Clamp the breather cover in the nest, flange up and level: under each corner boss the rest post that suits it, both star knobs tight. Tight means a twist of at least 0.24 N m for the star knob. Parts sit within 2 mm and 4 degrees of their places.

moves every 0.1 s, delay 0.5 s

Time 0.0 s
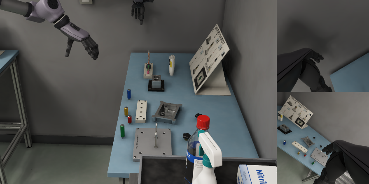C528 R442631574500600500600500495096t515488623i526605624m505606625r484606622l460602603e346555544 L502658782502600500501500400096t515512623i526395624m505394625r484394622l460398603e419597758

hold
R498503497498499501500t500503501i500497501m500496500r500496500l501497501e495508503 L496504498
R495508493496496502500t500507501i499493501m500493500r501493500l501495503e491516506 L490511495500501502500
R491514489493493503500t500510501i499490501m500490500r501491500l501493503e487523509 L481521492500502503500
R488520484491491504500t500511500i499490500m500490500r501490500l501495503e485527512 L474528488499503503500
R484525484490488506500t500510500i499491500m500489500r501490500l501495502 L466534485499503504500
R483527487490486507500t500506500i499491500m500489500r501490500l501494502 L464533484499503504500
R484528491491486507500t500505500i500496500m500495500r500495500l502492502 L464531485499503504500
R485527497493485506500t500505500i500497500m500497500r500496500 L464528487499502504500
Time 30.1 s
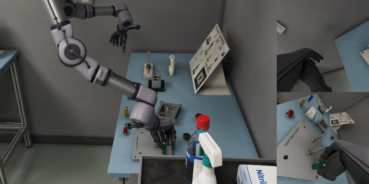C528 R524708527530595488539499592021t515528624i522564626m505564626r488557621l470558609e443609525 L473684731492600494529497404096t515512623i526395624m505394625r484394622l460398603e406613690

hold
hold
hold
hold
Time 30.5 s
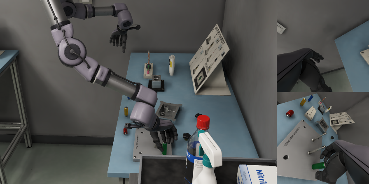C528 R524708527530595488539499592045t515516624i523577626m505577626r487574621l466575610e443609525 L473684731492600494529497404096t515512623i526395624m505394625r484394622l460398603e406613690

R500494500500499501500
R500484500499498502500
R497472500499495504500
R492462501499492507500
R483463502498490510500
R471472504498488512500
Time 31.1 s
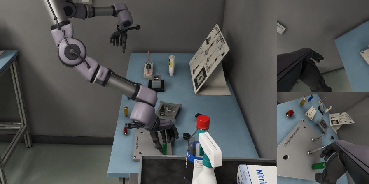C528 R524708527530595488539499592047t515516624i523578626m505578626r486578621l465579610e442609524 L473684731492600494529497404096t515512623i526395624m505394625r484394622l460398603e406613690

R461484506499487513500
R457495507499487513500
R453500508498487513500
R452501507498487513500
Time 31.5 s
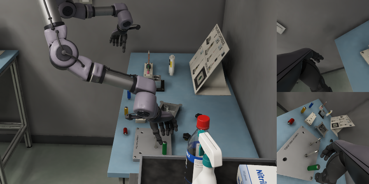C528 R520692528521597488528505596047t515516624i523578626m505578626r486578621l465579610e434608515 L473684731492600494529497404096t515512623i526395624m505394625r484394622l460398603e406613690

R452502507498487513500
R453502508499487513500
R452502508499487513500
R451502508498487514500
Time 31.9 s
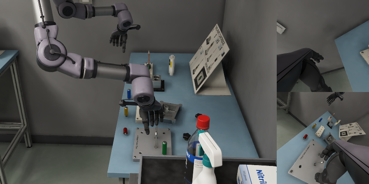C528 R503688530507599488510511599047t515516624i523578626m505578626r486578621l465579610e425606510 L473684731492600494529497404096t515512623i526395624m505394625r484394622l460398603e406613690

R451503508498487514500
R452503509498487513500
R452502508498487513500
R451502508498487514500
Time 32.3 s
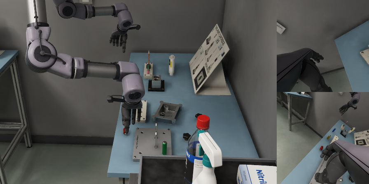C528 R479689533490598484485514598047t515516624i523578626m505578626r486578621l465579610e418607510 L473684731492600494529497404096t515512623i526395624m505394625r484394622l460398603e406613690

R453502509499487513500
R455502509499488512500
R462502507498490510500
R474502505499493508500
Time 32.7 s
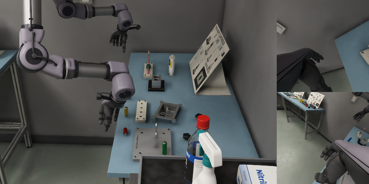C528 R460689536477595478466514593047t515516624i523578626m505578626r486578621l465579610e409610515 L473684731492600494529497404096t515512623i526395624m505394625r484394622l460398603e406613690

R486501503499496505500
R495500501
hold
hold
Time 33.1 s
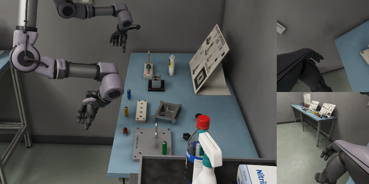C528 R438690539465588469446508584047t515516624i523578626m505578626r486578621l465579610e400613524 L473684731492600494529497404096t515512623i526395624m505394625r484394622l460398603e406613690

hold
B500499503
B499498510
B499496520
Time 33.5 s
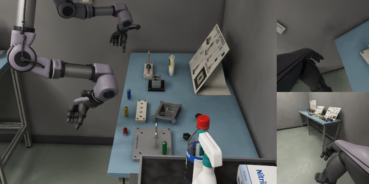C528 R434690539462586467443507582047t515516624i523578626m505578626r486578621l465579610e398614527 L473684731492600494529497404096t515512623i526395624m505394625r484394622l460398603e406613690

B498493531
B498491541
B497489549
B497488555
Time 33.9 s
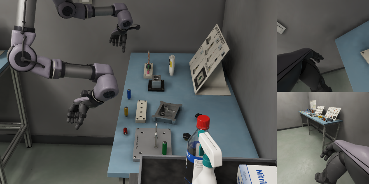C528 R435690540462586466442506581047t515516624i523578626m505578626r486578621l465579610e399614527 L471684731492600494530497405096t515512623i526395624m505394625r484394622l460398603e405613690

B497486562
B497485568
B496483575
B496483576
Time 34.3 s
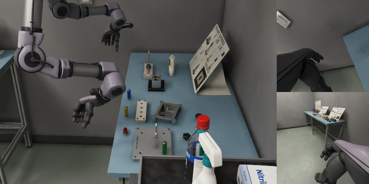C528 R443690542467586462433506574047t515516624i523578626m505578626r486578621l465579610e409614525 L456684737493600493541497409096t515512623i526395624m505394625r484394622l460398603e395613688

B496483578
B496482580
B496482579
B496483576
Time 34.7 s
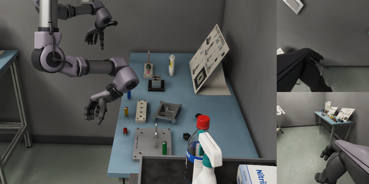C528 R456690548475586456419506558047t515516624i523578626m505578626r486578621l465579610e427614525 L429684741494600492559497419096t515512623i526395624m505394625r484394622l460398603e379613681

B497484573
B497485567
B497487560
B497488554
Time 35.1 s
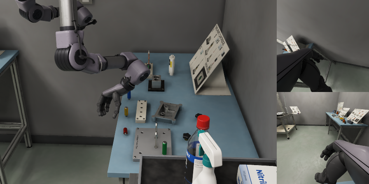C528 R470690558486586451407506537047t515516624i523578626m505578626r486578621l465579610e446614528 L397684739497600491577497436096t515512623i526395624m505394625r484394622l460398603e363613669

B497490545
B498492537
B498494528
B499496518
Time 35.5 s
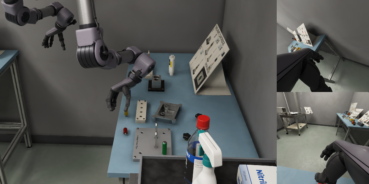C528 R479690570497586450402506517047t515516624i523578626m505578626r486578621l465579610e463614536 L370684732499600490588497453096t515512623i526395624m505394625r484394622l460398603e352613656

hold
hold
hold
hold
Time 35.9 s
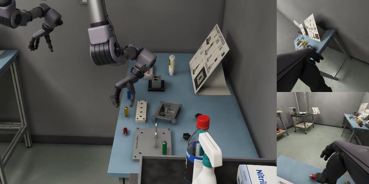C528 R483690577503586450400506506047t515516624i523578626m505578626r486578621l465579610e471614541 L356684725500600490593497464096t515512623i526395624m505394625r484394622l460398603e347613647

hold
R500508499
R500516498
R499518498500501500500
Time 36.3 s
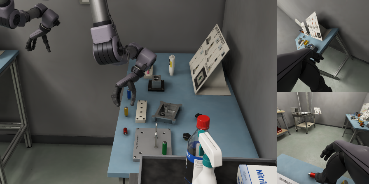C528 R484690578503586450400506504047t515516624i523578626m505578626r486578621l465579610e472614542 L355684724500600490594497465096t515512623i526395624m505394625r484394622l460398603e347613646

R499515497
R500509498501500500500
R500503500501500500500
hold
hold
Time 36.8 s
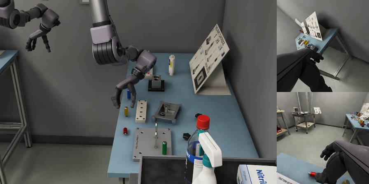C528 R484694577503586450400506505047t515516624i523578626m505578626r486578621l465579610e471615544 L355684724500600490594497465096t515512623i526395624m505394625r484394622l460398603e347613646

hold
Rt500497501i500504501m500495498r500499500
Rt500489501i501513501m500479487r501487496l501493499
Rt500480500i502521500m500472472r502467477l505474491
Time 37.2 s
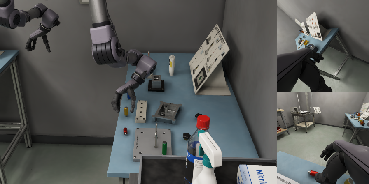C528 R483698577503587450400506505047t515516624i523578626m505578626r486578621l465579610e470616545 L355684724500600490594497465096t515512623i526395624m505394625r484394622l460398603e347613646

Rt501477498i502521498m500474459r502466457l508460471
Rm500487465r501480455l506469457
Rt500491498r500494474l502489464
Rt500497499m500500492r500499491l500499483
Rr500501495l500500495
Rm500500499r500501496l500500497
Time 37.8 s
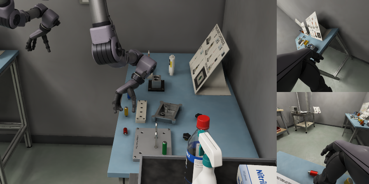C528 R483698577503587450400506505058t514500625i525596627m505552603r489551606l469558604e470616545 L355684724500600490594497465096t515512623i526395624m505394625r484394622l460398603e347613646

Rl500501497
hold
hold
hold
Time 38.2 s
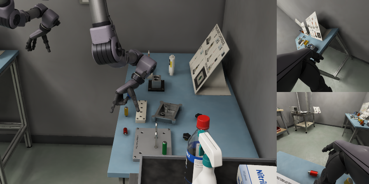C528 R483698577503587450400506505071t515488623i526604625m505544574r489539569l473537562e470616545 L355684724500600490594497465096t515512623i526395624m505394625r484394622l460398603e347613646

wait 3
R500506500t500509502i500497501
R501514500t500512502i499494501
R500521500t500514501i499491501
R500524500t500512500i499490500
R500521500t500510500i499490500
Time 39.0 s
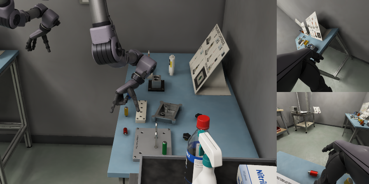C528 R483698577503587450400506505071t515488623i526604625m505544574r489540566l473538560e470616545 L355684724500600490594497465096t515512623i526395624m505394625r484394622l460398603e347613646

R500514500t500510500i499490500
R500507500i499490500
Rt500505500i499490500
Ri500497500
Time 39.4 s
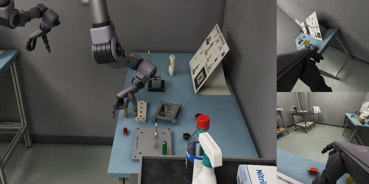C528 R484707577502586450400506506048t515505624i525592626m505544574r489540566l473538560e470617551 L355684724500600490594497465096t515512623i526395624m505394625r484394622l460398603e347613646

Ri500497500
Rt500501500i500498500
Ri500495499
R500501499i500498500
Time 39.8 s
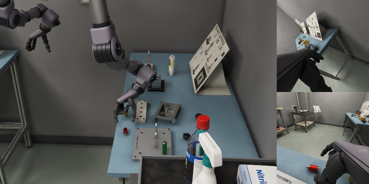C528 R484710577503587450400506505033t515514625i523579626m505544574r489540566l473538560e470618554 L355684724500600490594497465096t515512623i526395624m505394625r484394622l460398603e347613646

R499506497t500503500i500496500
R499511494500499500500t500504500i500495500
R499516491t500505500i500494500
R500518489t500505500i500494500
R501515491t500505500i500494500
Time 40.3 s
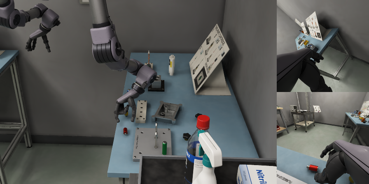C528 R484710577503587450400506505030t515515625i523576626m505544574r489540566l473538560e470618554 L355684724500600490594497465096t515512623i526395624m505394625r484394622l460398603e347613646

R501510494t499505500i499494500
R500505497t499505500i499494500
Rt500505500i500494500
Rt500505500i499494500
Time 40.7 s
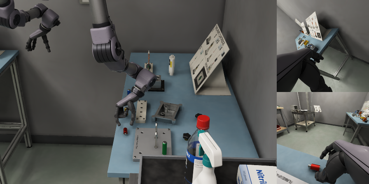C528 R483717573503587450400506505021t515520625i522569626m505544574r489540566l473538560e470619557 L355684724500600490594497465096t515512623i526395624m505394625r484394622l460398603e347613646

Rt500506500i499494500
Rt500506500i499494500
Rt500504499i499496498
Rt501510497i499489496m500500498r500500498l500500499
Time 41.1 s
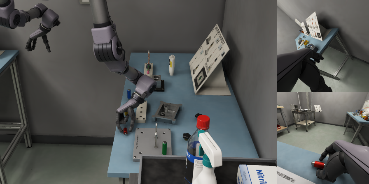C528 R483720571503587450400506505013t515525625i522563626m505544574r489540566l473538560e470619559 L355684724500600490594497465096t515512623i526395624m505394625r484394622l460398603e347613646

Rt502516495i499484493m500500497r500500497l500500497
Rt502519494i498482492m500500497r500500497
Rt503520494i499480492m500500497r500500497l500500498
Rm500500497r500500497l500500498
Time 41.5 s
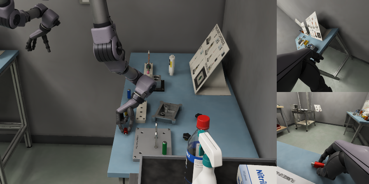C528 R483720571503587450400506505006t515530625i521558627m505544574r489540566l473538560e470619558 L355684724500600490594497465096t515512623i526395624m505394625r484394622l460398603e347613646

R500500500t504521493i498480491m500500497r500500497l500500498
R500496500500502498500m500500497r500500497l500500498
R500490500501505495500t505521493m500500497r500501497l500501498
R500484498502508492500m500500497l500501498
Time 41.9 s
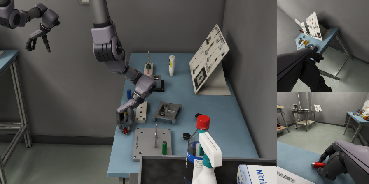C528 R483719571503587450400506505004t513531624i521556626m505544571r489540563l473538557e470619558 L355684724500600490594497465096t515512623i526395624m505394625r484394622l460398603e347613646

R501482496502511489500
R501485494502513488500t507521493i498480491m500500497r500501498l500501498
R501491493503513488500
R502495492503513488500
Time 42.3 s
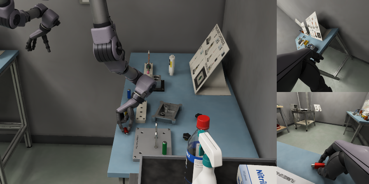C528 R484717571505587451401510508004t512531624i521556626m505544567r489540559l473538554e469618554 L355684724500600490594497465096t515512623i526395624m505394625r484394622l460398603e347613646

R503497491503512488500m500501499r500501499l500501499
R503498490503512487500
R503498490503513487500
R503499490503513488500
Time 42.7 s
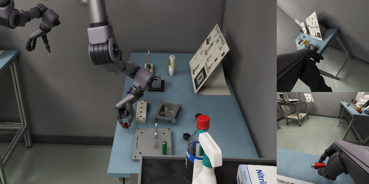C528 R484711570510587452406524524004t512531624i521556626m505544564r488541557l472539552e467613538 L355684724500599490594497465096t515512623i526395624m505394625r484394622l460398603e347613646

R503499491502512487500
R503499491502512487500
R502499492503511488500t507521492
R501499494502507493500
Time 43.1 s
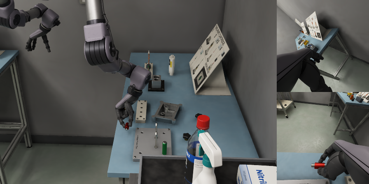C528 R486710566518586453419540543004t513531624i521556626m505545562r488543555l472540551e464608527 L355684724500600490594497465096t515512623i526395624m505394625r484394622l460398603e347613646

hold
R501500500500500499500
hold
hold
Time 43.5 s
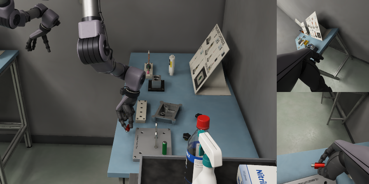C528 R487709562525584452438552559004t513531624i521556626m505545562r488543555l472540551e459604521 L355684724500600490594497465096t515512623i526395624m505394625r484394622l460398603e347613646

hold
Rt507521493i498479490
R501500498501503497500
R502499494502508492500
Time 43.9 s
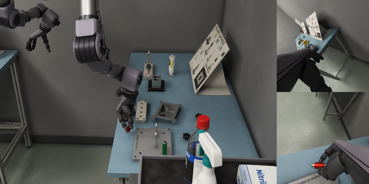C528 R488709560527584452442554561004t514531624i521556626m505545562r488543555l472540551e459603520 L355684724500600490594497465096t515512623i526395624m505394625r484394622l460398603e347613646

R502499491502512489500
R503499491502513487500
R503499491503513486500
R503499491503512487500
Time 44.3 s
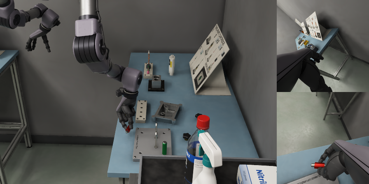C528 R488709560528583452446555564005t515531624i521556626m505545562r488543555l472540551e458603519 L355684724500600490594497465096t515512623i526395624m505394625r484394622l460398603e347613646

R503499490502513487500
R504499491503513487500
R503499491503512487500
R503499491502512486500
